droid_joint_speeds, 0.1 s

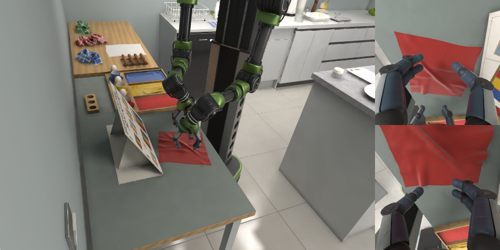R joints -27 4 95 40 -104 86, 398 16 882, 0 -1 -100, 62 -78 1, 55, tips 0 -37 145, 12 36 146, -12 36 146. L joints -6 5 93 29 -71 131, 534 125 882, -1 1 -100, 62 -79 -2, 56, tips 0 37 146, 12 -35 147, -12 -36 146. Torso joints 726. Base. Camera 1334 584 1685, -69 -40 -60, -55 83 8

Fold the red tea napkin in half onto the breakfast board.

[0.01, -0.01, -0.03, 0.00, 0.02, -0.03, 0.56, 0.000, 0.000, 0.000, 0.000, 0.000, 0.000, 0.000, 0.000, 0.000, -0.01, 0.00, -0.04, 0.00, 0.04, -0.01, 0.56, 0.000, 0.000, 0.000, 0.000, 0.000, 0.000, 0.000, 0.000, 0.000, 0.000, 0.000, 0.000, 0.00]
